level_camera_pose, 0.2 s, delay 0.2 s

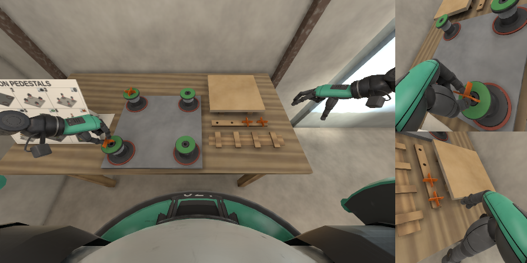R 465 422 367, 0 100 0, -71 0 71, 96, tips 15 -12 123, 24 106 124, 6 106 126, -10 40 66, -21 39 59. L -355 446 241, 0 100 0, -71 0 -71, 1, tips 16 -33 125, 16 -56 125, 7 -44 66, -10 -42 59, -21 -41 53. Base. Head 0 55. Camera 577, 0 85 53, 100 0 0
R616605342500600500429500571096t500500500i500500500m500500500r500500500l500500500 L411612310500600500429500429001t500500500i500500500m500500500r500500500l500500500 B500500500 E500500

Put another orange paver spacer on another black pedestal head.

Rt500501500r500500499 L411615310500600500429500429000t500494498i501505499m500500501
